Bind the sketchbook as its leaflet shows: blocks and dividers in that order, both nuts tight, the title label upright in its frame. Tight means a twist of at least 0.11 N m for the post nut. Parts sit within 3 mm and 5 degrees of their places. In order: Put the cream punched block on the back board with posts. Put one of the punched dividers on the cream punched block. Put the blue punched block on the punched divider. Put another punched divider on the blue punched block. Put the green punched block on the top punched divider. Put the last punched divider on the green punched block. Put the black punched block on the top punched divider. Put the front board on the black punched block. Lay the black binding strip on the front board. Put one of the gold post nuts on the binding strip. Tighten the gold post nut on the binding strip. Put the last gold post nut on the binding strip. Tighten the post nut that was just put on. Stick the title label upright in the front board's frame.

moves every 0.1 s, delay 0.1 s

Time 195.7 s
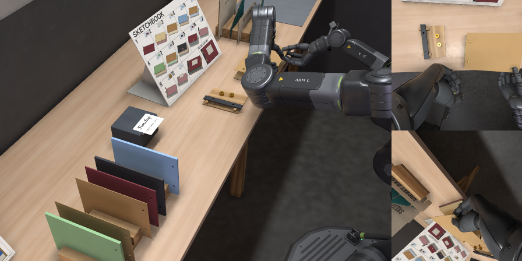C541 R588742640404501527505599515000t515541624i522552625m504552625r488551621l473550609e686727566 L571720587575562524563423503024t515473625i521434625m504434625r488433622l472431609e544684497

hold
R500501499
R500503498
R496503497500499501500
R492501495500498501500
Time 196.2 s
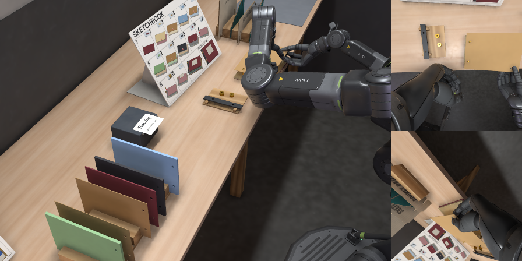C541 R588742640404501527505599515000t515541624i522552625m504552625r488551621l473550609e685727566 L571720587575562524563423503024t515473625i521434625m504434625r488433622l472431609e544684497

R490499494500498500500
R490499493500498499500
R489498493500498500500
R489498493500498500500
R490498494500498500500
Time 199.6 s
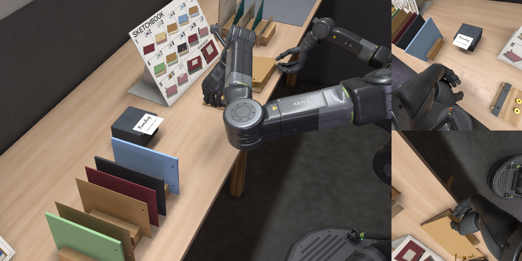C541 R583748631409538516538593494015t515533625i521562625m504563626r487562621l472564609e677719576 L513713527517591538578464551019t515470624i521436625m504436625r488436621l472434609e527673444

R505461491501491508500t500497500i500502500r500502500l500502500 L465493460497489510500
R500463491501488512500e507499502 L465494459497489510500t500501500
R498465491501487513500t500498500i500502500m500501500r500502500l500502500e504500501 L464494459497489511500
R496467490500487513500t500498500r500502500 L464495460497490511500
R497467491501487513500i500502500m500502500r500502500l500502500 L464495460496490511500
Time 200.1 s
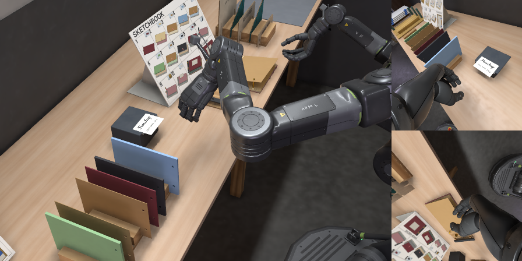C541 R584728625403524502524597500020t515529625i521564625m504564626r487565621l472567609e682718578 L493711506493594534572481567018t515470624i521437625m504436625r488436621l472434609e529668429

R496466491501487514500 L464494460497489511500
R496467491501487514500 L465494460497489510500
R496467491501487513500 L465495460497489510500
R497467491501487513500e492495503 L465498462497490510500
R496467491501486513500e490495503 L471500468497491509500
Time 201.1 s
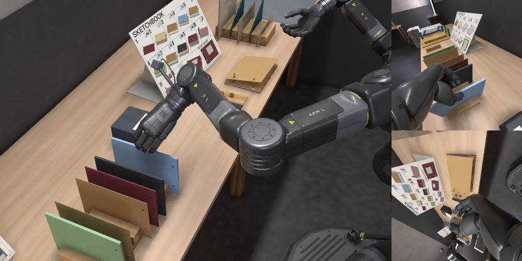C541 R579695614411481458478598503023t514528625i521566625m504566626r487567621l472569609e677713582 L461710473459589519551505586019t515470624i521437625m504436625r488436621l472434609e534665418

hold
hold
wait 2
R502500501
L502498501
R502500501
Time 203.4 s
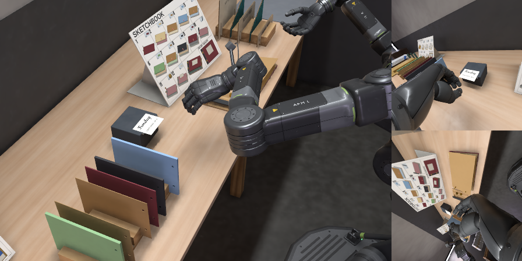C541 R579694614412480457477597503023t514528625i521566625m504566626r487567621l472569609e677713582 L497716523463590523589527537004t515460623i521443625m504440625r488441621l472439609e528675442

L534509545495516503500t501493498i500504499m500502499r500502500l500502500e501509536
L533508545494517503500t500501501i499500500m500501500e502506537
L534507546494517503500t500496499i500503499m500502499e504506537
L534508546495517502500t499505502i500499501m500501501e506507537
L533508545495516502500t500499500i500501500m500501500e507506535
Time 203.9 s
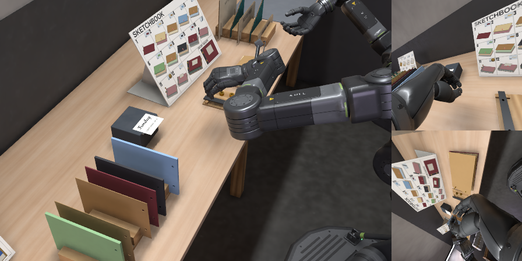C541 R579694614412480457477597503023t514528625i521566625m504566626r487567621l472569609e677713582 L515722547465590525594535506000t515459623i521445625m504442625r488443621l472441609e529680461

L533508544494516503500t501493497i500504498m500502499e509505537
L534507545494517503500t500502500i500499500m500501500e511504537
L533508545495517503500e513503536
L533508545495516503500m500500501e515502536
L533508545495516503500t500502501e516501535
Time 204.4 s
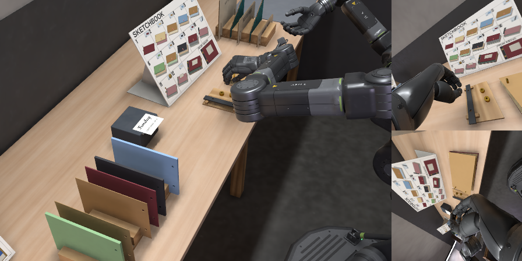C541 R579694614412480457477597503023t514528625i521566625m504566626r487567621l472569609e677713582 L532727571468591525589538475003t515461623i521444625m504443625r488443621l472441609e534682480

L534508544495517502500e518501535
L533508544495517502500e520500535
L533508544495516502500e522500533
L529507538495514502500e521500529
L523505531496512502500e518499523
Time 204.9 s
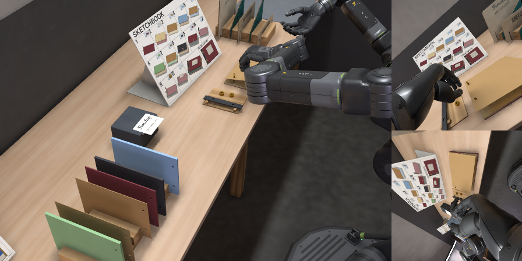C541 R579694615412480457477597503023t514528625i521566625m504566626r487567621l472569609e677713582 L549732595471593524576538447004t515462624i521444625m504443625r488443621l472441609e544683499

L513507518498507501500
L504508505500503500500
L500511498
L499510497
L500510498
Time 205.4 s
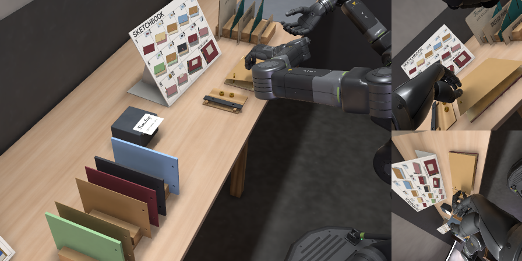C541 R579694615412480457477597503023t514528625i521566625m504566626r487567621l472569609e677713582 L554736602472593524570537439004t515462624i521444625m504443625r488443621l472441609e550684505

L500509499
L500506499
L500503499
L500501499
L500501499
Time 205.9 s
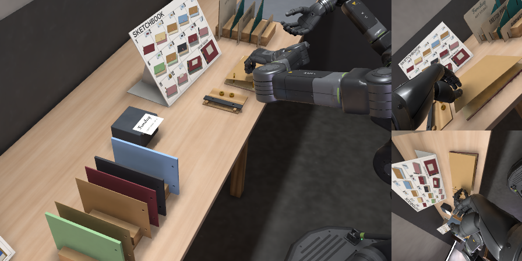C541 R579694615412480457477597503023t514528625i521566625m504566626r487567621l472569609e677713582 L554740602472593524570537439004t515462624i521444625m504443625r488443621l472441609e551686505

hold
L499500498
L498499499
L498499499
L499499499
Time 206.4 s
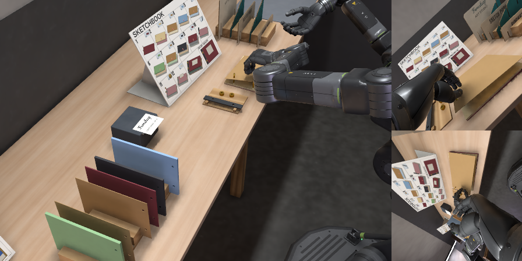C541 R579694615412480457477597503023t514528625i521566625m504566626r487567621l472569609e677713582 L554741602472593524570537439004t515462624i521444625m504443625r488443621l472441609e551687505

L499499499
L499502499
L500504498
L501505498
L500504499
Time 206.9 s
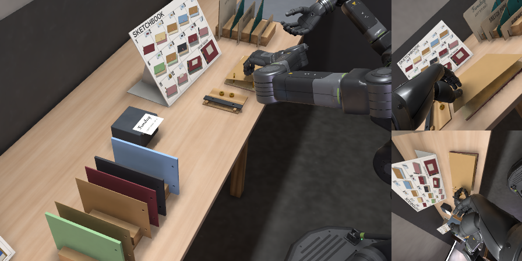C541 R579694615412480457477597503023t514528625i521566625m504566626r487567621l472569609e677713582 L553742602472593524570537439004t515462624i521444625m504443625r488443621l472441609e551687504

L500502499
hold
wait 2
L500499498
L499499497
hold
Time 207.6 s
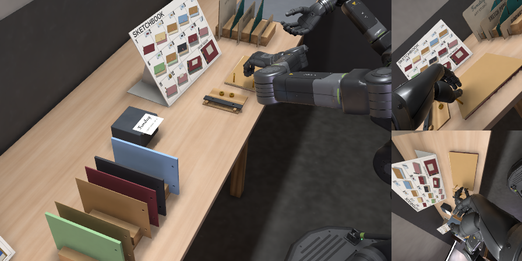C541 R579694615412480457477597503023t514528625i521566625m504566626r487567621l472569609e677713582 L553743602472593524570537439004t515462624i521444625m504443625r488443621l472441609e552688504

L499499498
hold
hold
L500501499
L500504499
L501506499e502500502
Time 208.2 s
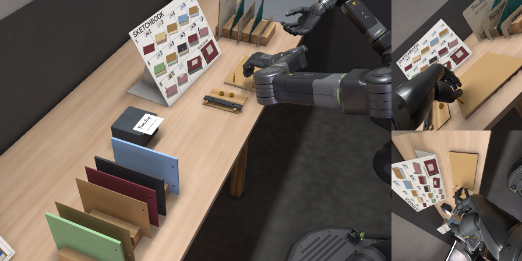C541 R579694615412480457477597503023t514528625i521566625m504566626r487567621l472569609e677713582 L553744602472593524570537439004t515462624i521444625m504443625r488443621l472441609e552688504

L501505499
L501504499
L501505498
L500505498
L500505499
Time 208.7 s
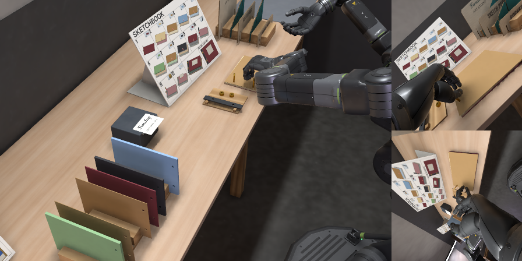C541 R579694615412480457477597503023t514528625i521566625m504566626r487567621l472569609e677713582 L553748601472593524570537439004t515462624i521444625m504443625r488443621l472441609e552689505

L500505499
hold
L501490499
L501476499
L501467499
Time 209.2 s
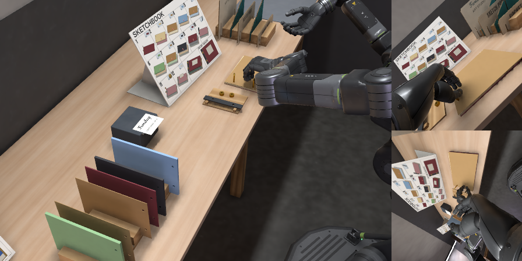C541 R579694615412480457477597503023t514528625i521566625m504566626r487567621l472569609e677713582 L554747602472593524570537439004t515462624i521444625m504443625r488443621l472441609e553690504

L501467498e492483501
L500468498e492482502
L499470497500499500500t500501500i500499500m500499500r500499500l500499500
L491478486502495499500
L481486473503491499500t500502500i500498500l500498500
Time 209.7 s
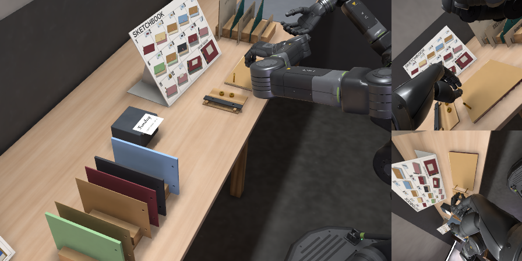C541 R579694615412480457477597502023t514528625i521566625m504566626r487567621l472569609e677713582 L553731601472593525571537440005t515463624i521443625m504443625r488442621l472440609e549682504

L473492461504487498500i500499500m500499500r500499500e480499473
L469492455506484497500t500502500i500498500m500498500r500498500e479499469
L467491453506483497500e480500466
L467492452506483497500t500502500i500498500m500498500r500498500l500498500e482501465
L467491453506483498500e484500466
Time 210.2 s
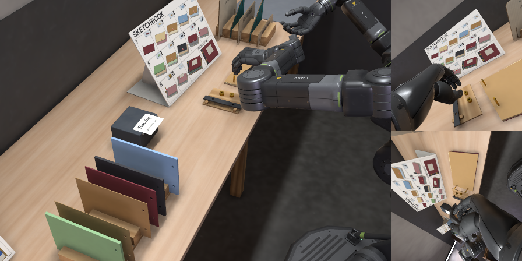C541 R579694614412480457477597503023t514528625i521566625m504566626r487567621l472569609e677713582 L538726580470592526585538464009t515465624i521441625m504441625r488440621l472439609e539682490

L467491452505483498500t500502500i500498500m500498500r500499500e485499464
L467491452505483497500m500499500r500499500e486498462
L467490453506483497500t500502500m500498500r500498500l500498500e489497464
L467491453506483497500i500499500m500499500e490496463
L468491454505484497500t500502500i500498500m500498500r500498500e492495464
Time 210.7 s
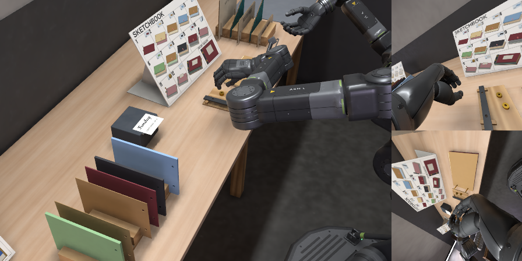C541 R579694614412480457477597503023t514528625i521566625m504566626r487567621l472569609e677713582 L521722556466591526593536495014t515468624i521439625m504438625r488438621l472436609e531681471

L468491453505483497500e494495463
L468490453506483497500t500502500i500498500m500498500r500498500l500498500e496493464
L468490453506483498500e497492464
L468490454505484498500e499492466
L469491455505484497500e500490465
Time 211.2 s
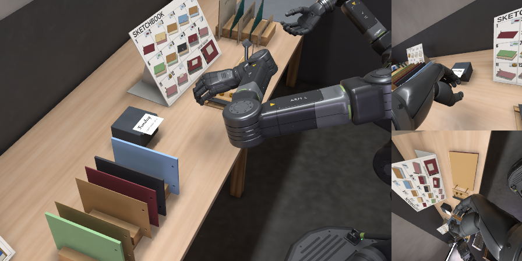C541 R579694614412480457477597503023t514528625i521566625m504566626r487567621l472569609e677713582 L503718531463590525592530527019t514470624i521436625m504436625r488435621l472433609e528677451

L469490455506484497500
L468490454506483498500
L468490454505483498500
L468490454505483497500
L469490454506483497500
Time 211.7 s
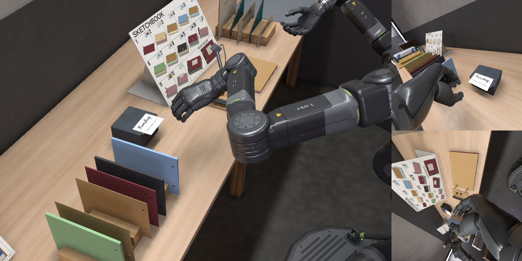C541 R579694614412480457477597503023t514528625i521566625m504566626r487567621l472569609e677713582 L486713508461589522581521555020t514470624i521436625m504436625r488435621l472433609e529672434

L469490454506483497500e506487475
L469491454505484498500e506487478
L469491454505484498500e506490481
L469494455505484497500e505492485
L475497463505486498500
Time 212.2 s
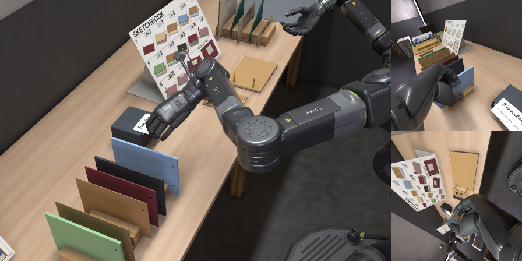C541 R579694614412480457477597503023t514528625i521566625m504566626r487567621l472569609e677713582 L468709483459589520562510578020t514470624i521436625m504436625r488435621l472433609e532667421

L482500472504490499500
L490501484502494499500
L496500493
hold
hold
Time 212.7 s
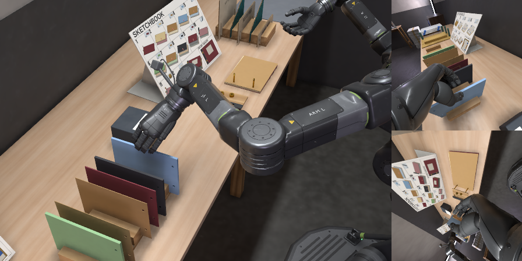C541 R579694614412480457477597503023t514528625i521566625m504566626r487567621l472569609e677713583 L461710473459589519551505586020t514470624i521436625m504436625r488435621l472433609e533665418

L502498500
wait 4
L503498501
hold
hold
hold
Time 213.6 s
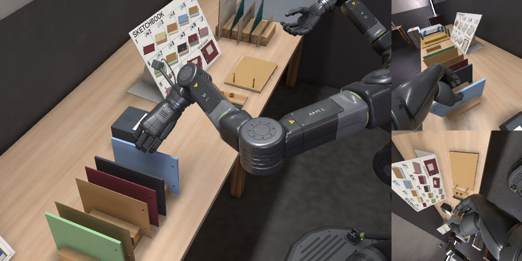C541 R579694614412480457477597503023t514528625i521566625m504566626r487567621l472569609e677713583 L461710473459589519551505586020t514470624i521436625m504436625r488435621l472433609e533665418

L502510500t501499500i500501500m500501500r500501500l501501500
L503522500
L503526500l500501500
L502523499500499501500t500498500i500502500m500503500r500502500l500503500
L501513498t500496500i500504500m500505500r500505500l500505500
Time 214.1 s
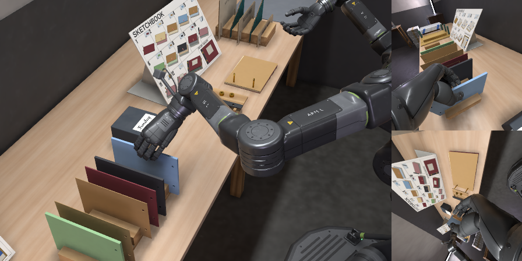C541 R579694614412480457477597503023t514528625i521566625m504566626r487567621l472569609e677713583 L462719474459589519551506586018t515470624i521437625m504437625r488436621l472434609e533667419

L500503498t500496500i500504500m500505500l500505500
Lt500496500i500504500m500505500r500505500l500505500
L501499499t500496500i500504500m500505500r500505500l500505500
Lt500496500i500504500m500505500r500505500l500505500
Lt500496500i500505500m500506500r500505500l500506500
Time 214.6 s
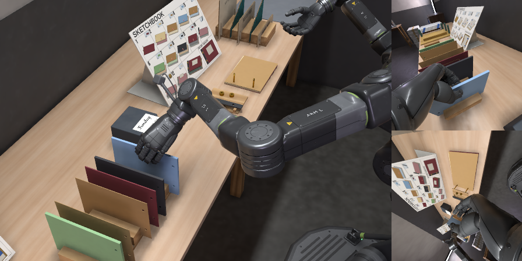C541 R579694614412480457477597503023t514528625i521566625m504566626r487567621l472569609e677713583 L461721473458589518550506586005t515464624i521443625m504445626r488444622l472442609e533668419

L502498500t500495498i500502499m500502499r500505500
Lt501482493i499508496m501504497
L502496500t503471486i499513493m501507495
R501499499 L502484501t504469485i499515493m501508495r501505498
R501498498 L503470503501500500500i499516494m500509496r501506497
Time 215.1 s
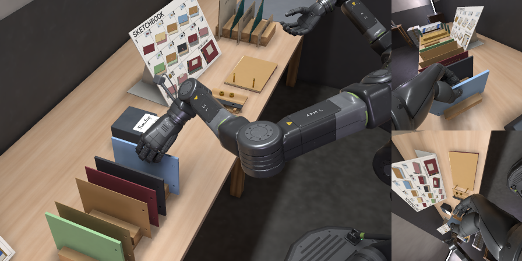C541 R579694614412480457477597503023t514528625i521566625m504566626r487567621l472569609e677713583 L461721473459589518551506586001t516461624i521444625m504446625r487447622l472447609e533668419

L508460509503502497500t503472486m500509495
L515457517504504494500
L522463528507506490500i500515493
L526474536509507487500i500518491m501508496r500502499e495494510
L529482540510508485500
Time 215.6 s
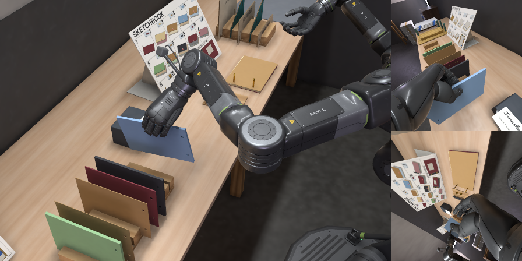C541 R579693614412480457477597503023t514528625i521566625m504566626r487567621l472569609e676713582 L468703482470591528556494583000t517460623i520443626m503447625r488450621l472448609e533664419

L530486541510509485500
L531489541510509484500
L531490541511509485500
L531491542511509485500t501474487i504520492
L530492541510509485500
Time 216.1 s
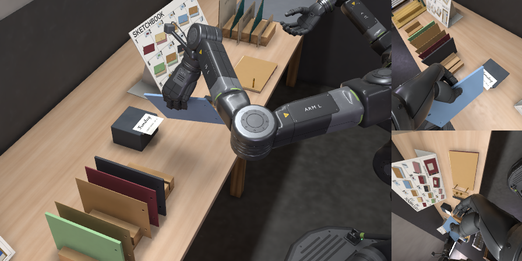C541 R579693614412480457477597503023t514528625i521566625m504566626r487567621l472569609e677713582 L485697504500588547562463569000t517460623i516443625m503447625r488451620l472448609e530664428

L530492541510509485500
L531492541511509485500t499473487i498517492e495502522
L531493542511509485500e496502522
L531492542511509485500
L531493541510509485500
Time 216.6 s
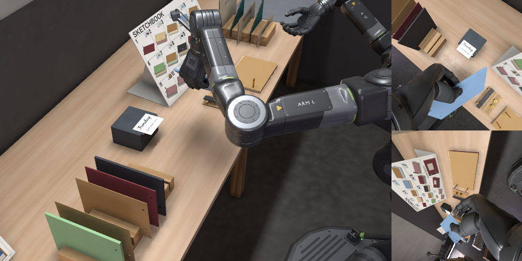C541 R579693614412480457477597503023t514528625i521566625m504566626r487567621l472569609e676713582 L501693527532574559558436550000t517461623i519444625m504447625r487450621l472448609e527666439

L531494542510509485500
L531493542510508485500
L531493543511508485500
L532494543511509485500t498473487i501518492
L532494542511509485500
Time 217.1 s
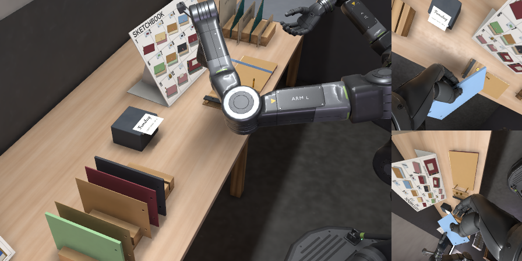C541 R579693614412480457477597503023t514528625i521566625m504566626r487567621l472569609e677713582 L518690549558550564543414528000t517461623i518444625m503447625r487450621l472448609e526670454

L532494543510509485500
L531494543510508485500i504519492e507507535
L532494543510508485500
L531494541510508485500
L527495534509507488500
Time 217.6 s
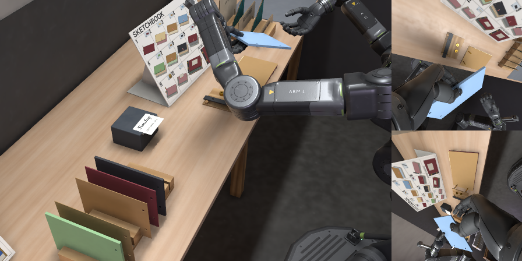C541 R579694614412480457477597503023t514528625i521566625m504566626r487567621l472569609e677713582 L535686572578520559521402506001t515461623i516444625m503447625r488450621l472448609e530675473

R501499499 L520496526507505491500
L512497514504503495500
L506498505502501497500
hold
hold
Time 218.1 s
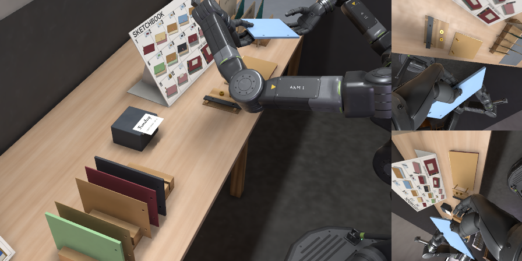C541 R579694614412480457477597503023t514528625i521566625m504566626r487567621l472569609e677713582 L543684582584506554509400497001t515461623i516444625m503447625r488450621l472448609e534678484

hold
hold
Lt498472487i503520491r500501500
hold
R501498498 Li502518492
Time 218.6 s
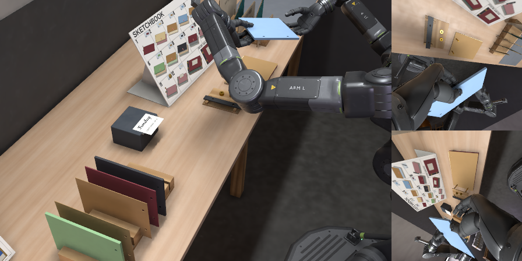C541 R579694614412480457477597503023t514528625i521566625m504566626r487567621l472569609e677713582 L542684582584506555509400497001t515462624i520445625m503447625r487449622l472448609e534678484

Lt499470485i499511495m501507496r501505498
Li497506497m501507497
Li495503499
Lt501470486i497510496r501506497
Lt501472487i498514494m501509496
